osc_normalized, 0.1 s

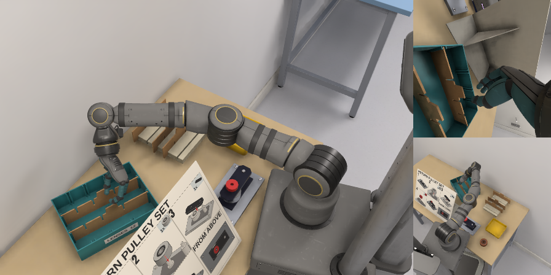R 570 136 987, 26 43 -86, -88 47 -4, 17, tips 12 24 105, 18 54 105, 3 54 105. Base. Camera 169 670 1981, 16 -62 -77, -96 -27 1

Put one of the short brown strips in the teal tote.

[-0.012, -0.034, 0.016, -0.047, -0.005, -0.089, 0.55, 0.000, 0.000, 0.000, 0.000, 0.000, 0.000, 0.000, 0.000, 0.000, 0.000, 0.000, 0.000]
